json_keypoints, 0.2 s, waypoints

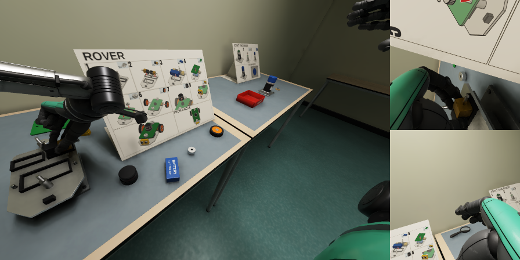R 394 -451 1185, 58 63 -51, 81 -39 44, 96, tips 15 -12 123, 21 106 124, 4 106 125, -13 107 122, -28 104 102. L 547 163 879, -21 63 -75, -95 -32 0, 18, tips 15 -31 125, 24 -64 125, 6 -64 125, -10 -43 56, -22 -42 51. Base. Head -23 22. Camera 226 -36 1146, 69 -35 -63, -36 -92 12
{"right": {"points": [323.8, -527.2, 1245.7, 346.6, -428.3, 1159.3, 440.6, -473.7, 1210.0], "thumb": [14.9, -12.0, 123.1], "index": [21.1, 105.6, 124.2], "middle": [3.9, 106.3, 125.3], "ring": [-12.6, 106.7, 121.6], "little": [-28.1, 104.3, 102.2]}, "left": {"points": [572.1, 87.1, 968.8, 528.7, 156.9, 879.3, 564.7, 168.9, 879.3], "thumb": [15.5, -30.9, 124.7], "index": [23.8, -64.0, 125.2], "middle": [5.7, -63.7, 124.9], "ring": [-9.9, -42.8, 55.7], "little": [-21.7, -41.5, 51.1]}, "base": [0.0, 0.0, 0.000], "head": [-0.393, 0.388]}

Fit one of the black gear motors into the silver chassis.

{"right": {"points": [324.1, -527.1, 1245.4, 346.8, -428.2, 1159.0, 440.8, -473.6, 1209.6]}, "left": {"points": [572.6, 87.2, 962.7, 535.8, 159.3, 873.3, 557.6, 166.6, 873.2], "thumb": [16.1, -40.9, 121.5], "index": [23.0, -59.7, 124.1], "middle": [5.7, -60.4, 123.7], "ring": [-10.0, -43.1, 55.3], "little": [-20.8, -40.3, 52.5]}, "base": [0.1, 0.2, -0.001]}
